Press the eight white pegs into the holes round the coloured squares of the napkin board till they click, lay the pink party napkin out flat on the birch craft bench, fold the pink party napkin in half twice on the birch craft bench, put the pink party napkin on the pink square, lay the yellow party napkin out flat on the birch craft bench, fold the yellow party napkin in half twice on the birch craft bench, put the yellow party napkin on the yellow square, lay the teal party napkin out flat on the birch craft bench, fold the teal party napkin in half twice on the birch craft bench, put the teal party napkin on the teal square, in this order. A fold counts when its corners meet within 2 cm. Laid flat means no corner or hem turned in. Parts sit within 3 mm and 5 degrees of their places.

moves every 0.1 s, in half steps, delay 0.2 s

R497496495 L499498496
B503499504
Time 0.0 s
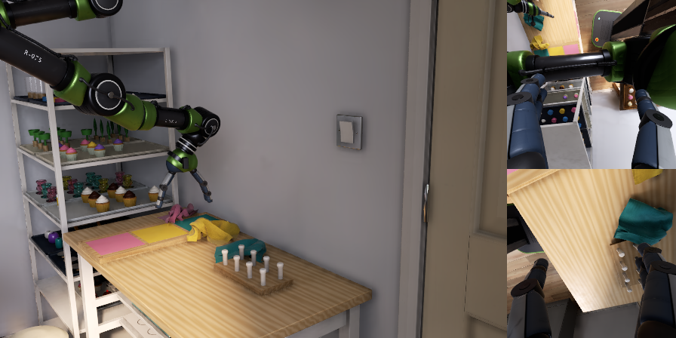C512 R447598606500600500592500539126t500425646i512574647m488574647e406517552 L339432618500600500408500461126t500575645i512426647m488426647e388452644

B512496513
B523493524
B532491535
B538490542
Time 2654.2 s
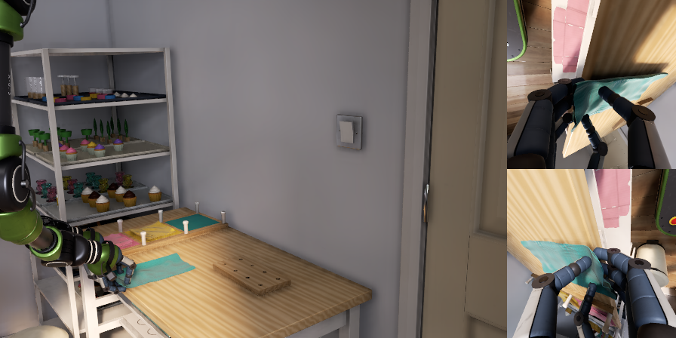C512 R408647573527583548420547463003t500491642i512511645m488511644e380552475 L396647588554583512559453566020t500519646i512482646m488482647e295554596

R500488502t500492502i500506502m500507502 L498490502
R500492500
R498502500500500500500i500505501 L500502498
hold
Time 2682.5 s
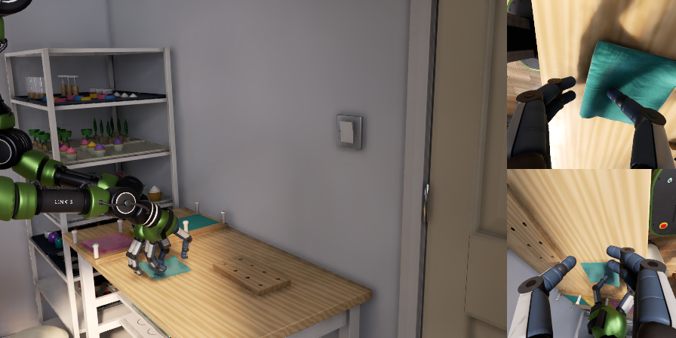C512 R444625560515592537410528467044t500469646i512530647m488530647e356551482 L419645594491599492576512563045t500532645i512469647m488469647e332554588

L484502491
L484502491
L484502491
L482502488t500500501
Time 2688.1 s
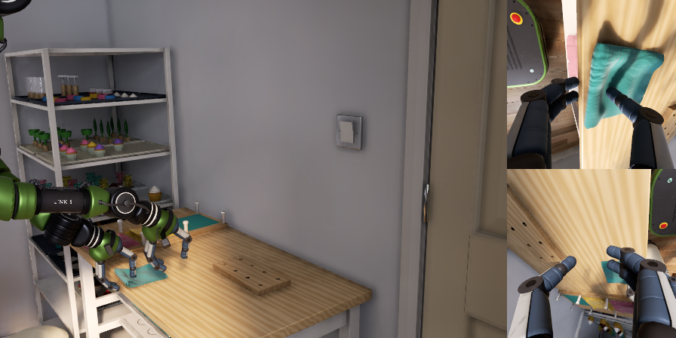C512 R444625560515592537410528467044t500469646i512530647m488530647e356551482 L404649583530593520578464552039t500530646i512474647m488474647e307555591

L493502496505502493500t500494499i500504500m500504500
Lt500492498i500506499m500505499
L494502499503500496500t500499500i500500501m500500501
L496502499t500500501i500497501m500497501
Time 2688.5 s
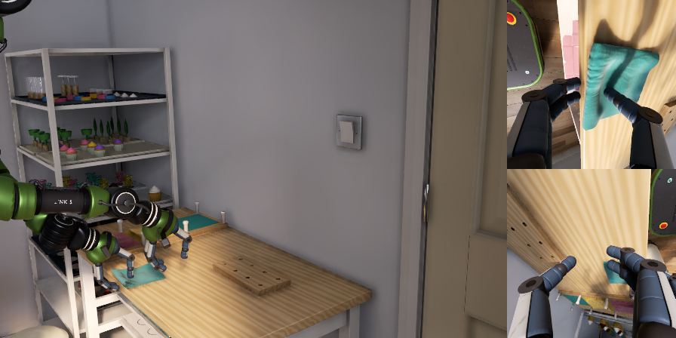C512 R444625560515592537410528467044t500469646i512530647m488530647e356551482 L403649583533591523576460550032t500526645i512477646m488477646e307555592

hold
Lt500501501
L500502500500500500500t500501501i500499500
hold
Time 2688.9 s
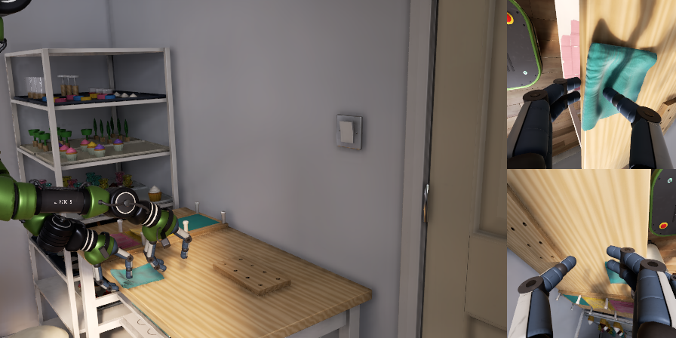C512 R444625559515592537410528467044t500469646i512530647m488530647e356551482 L402649583535591524576458550032t500525645i512476647m488476647e307555592

hold
L500502502
hold
L498502502500500500500t500495500i500506500m500505500
L498502500500500498500t500494500
L496502499503500496500m500506500
L495502497503500495500t500496499i500502499m500502499
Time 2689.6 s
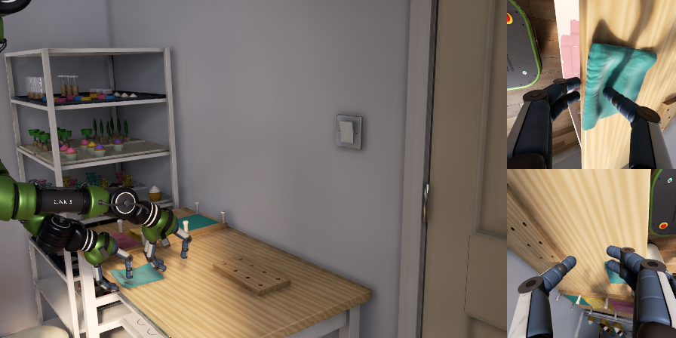C512 R444625559515592537410528467044t500469646i512530647m488530647e356551482 L402649583535590524576457550030t500525646i512478647m488477647e307555592

L493504496504500493500t500492498i500505499m500504499
L493502495504500493500t500489497i500507498m500506498
L493502496505498493500t500489497m500506498
L493502495505500493500t500492498m500504499
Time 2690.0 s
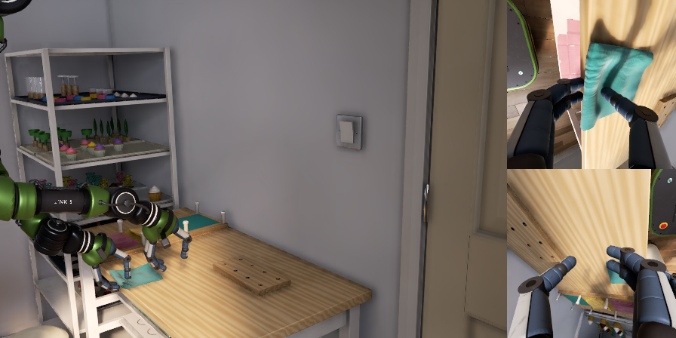C512 R444625560515592537410528467044t500469646i512530647m488530647e356551482 L402649582539589526574453549022t500522645i512482646m488482646e307555592

L495504497504500493500t500496499m500501500
L495504497503500495500
L496502497t500496499i500502500m500501500
L496502497500500498500t500498499i500501500m500500501
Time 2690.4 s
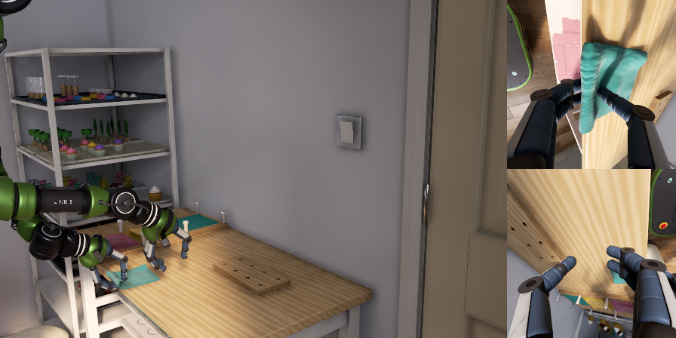C512 R444625560515592537410528467044t500469646i512530647m488530647e356551482 L401649582543586528572449547013t500516644i512487645m488486645e307555592

Lt500499500i500499501
Lm500499501
Lt500500501
Li500499500m500499500
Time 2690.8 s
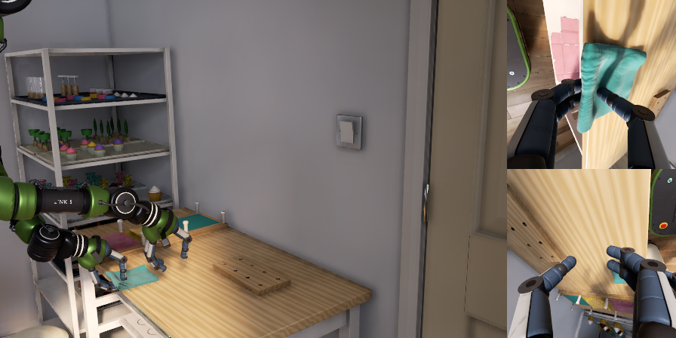C512 R444625560515592537410528467044t500469646i512530647m488530647e356551482 L401649581544585529571447547013t500517644i512487646m488486646e308555592

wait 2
L498498500t500500501i500499500m500499500
Lt500502500i500497500m500497500
L496496499t500503501i500495501m500496501
L496492499t500504500m500495500
L496488499
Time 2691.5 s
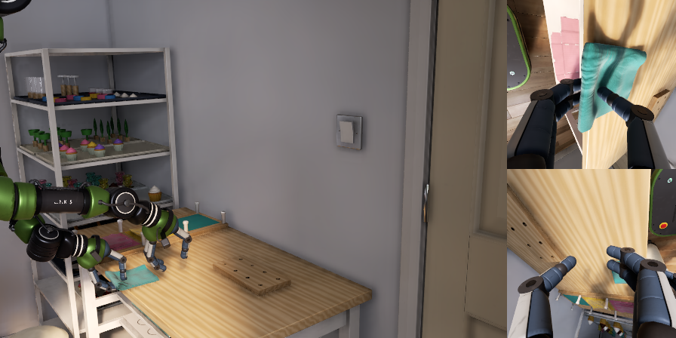C512 R444625560515592537410528467044t500469646i512530647m488530647e356551482 L401649581544585529571447547015t500517645i512485646m488485646e307555592

L498488500500500502500i500498500m500498500
L498488500499498504500
L498488500499498504500
L500488498499500504500
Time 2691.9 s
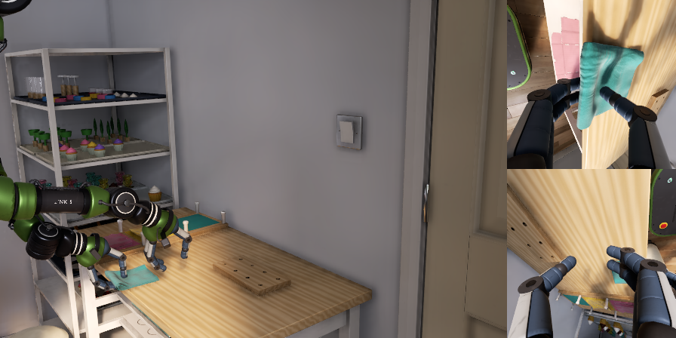C512 R444625560515592537410528467044t500469646i512530647m488530647e356551482 L400647581544585529571448547023t500521645i512481647m488480646e306555593

L500490500499500504500
hold
hold
hold
